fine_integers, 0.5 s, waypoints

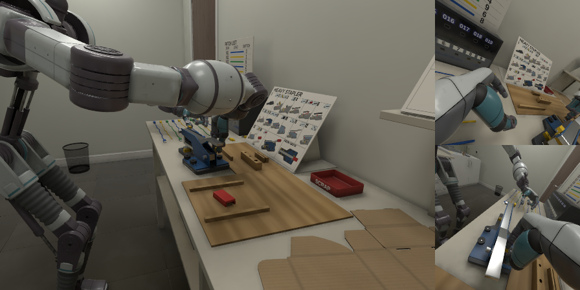R 667 -209 88, -18 0 -98, -25 97 5, 3, tips 21 40 153, 24 72 155, 9 56 79. L 626 165 83, 15 -88 -44, -98 -17 0, 34, tips 21 -20 153, 21 -95 154, 9 -55 93. Camera 534 -1143 385, 14 95 -30, 99 -14 0
66731,-20901,8793,3731,-29379,-366,338,2116,4018,15282,2423,7198,15509,865,5596,7867,62637,16535,8329,16965,-14210,10488,3431,2115,-2026,15327,2137,-9536,15448,863,-5458,9308

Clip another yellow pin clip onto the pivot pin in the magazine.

66835,-20904,8488,3731,-29375,-364,0,2244,4721,15095,2529,6417,15260,865,5595,7853,62647,16534,8323,16970,-14207,10492,3453,2122,-2002,15328,2079,-9583,15445,861,-5453,9312
